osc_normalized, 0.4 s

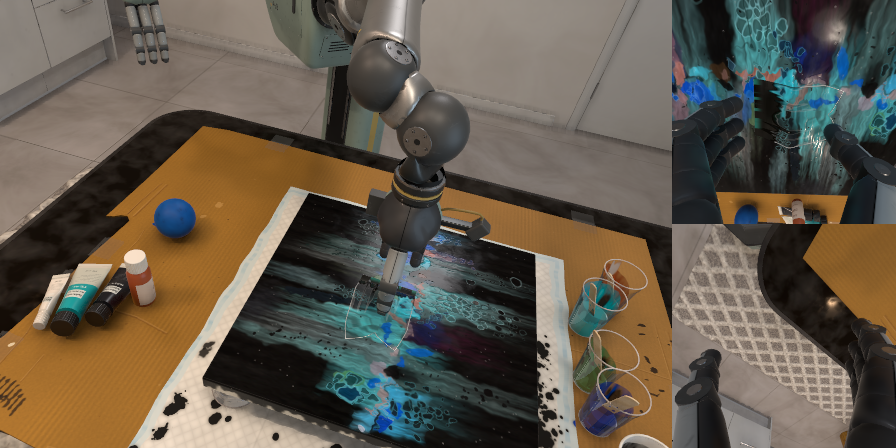R 478 68 197, 1 0 -100, 0 100 0, 126, tips 0 -75 145, 23 74 147, 0 74 147, -23 74 147. L 318 807 147, 0 0 -100, 73 69 0, 82, tips 0 51 145, 23 -48 146, 0 -49 146, -23 -49 147. Camera 650 1147 641, -42 -62 -66, -88 47 10

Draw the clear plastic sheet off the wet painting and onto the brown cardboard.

[0.000, 0.000, 0.000, 0.000, 0.000, 0.000, -1.00, 0.000, 0.000, 0.000, 0.000, 0.000, 0.000, 0.000, 0.000, 0.000, 0.000, 0.000, 0.000, -0.003, 0.004, 0.026, 0.000, 0.000, 0.000, -0.30, 0.000, 0.000, 0.000, 0.000, 0.000, 0.000, 0.000, 0.000, 0.000, 0.000, 0.000, 0.000]
